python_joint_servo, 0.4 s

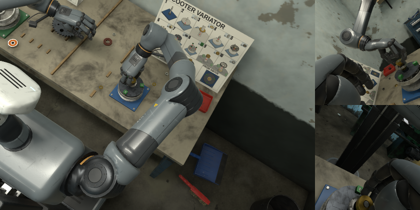R joints 103 36 -124 71 -25 84 39, 494 -58 131, 0 -1 -100, -98 21 0, 24, tips 17 25 123, 25 65 124, 6 65 124, -13 40 65. L joints 23 83 -25 111 145 -46 -70, 519 189 186, 16 -51 -84, -25 81 -54, 31, tips 17 -23 123, 26 -70 124, 6 -71 125, -15 -71 121. Torso joints 660. Base. Camera 23 -277 1106, 41 7 -91, 52 -84 17
right.servo_j([1.804, 0.632, -2.167, 1.231, -0.439, 1.471, 0.675])
right.gripper.move(0.024)
right.move_thumb(0.017, 0.025, 0.123)
right.move_index(0.025, 0.065, 0.124)
right.move_middle(0.006, 0.065, 0.124)
right.move_ring(-0.013, 0.040, 0.065)
left.servo_j([0.410, 1.440, -0.443, 1.936, 2.535, -0.795, -1.218])
left.gripper.move(0.031)
left.move_thumb(0.017, -0.023, 0.123)
left.move_index(0.026, -0.070, 0.124)
left.move_middle(0.006, -0.071, 0.125)
left.move_ring(-0.015, -0.071, 0.121)
torso.move(0.660)
base.move(0.000, 0.000, 0.000)

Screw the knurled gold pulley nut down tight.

right.servo_j([1.810, 0.745, -2.189, 1.354, -0.330, 1.274, 0.914])
right.gripper.move(0.008)
right.move_thumb(0.019, 0.049, 0.116)
right.move_index(0.024, 0.053, 0.120)
right.move_middle(0.006, 0.053, 0.120)
right.move_ring(-0.013, 0.040, 0.061)
left.move_thumb(0.017, -0.023, 0.124)
left.move_middle(0.006, -0.070, 0.125)
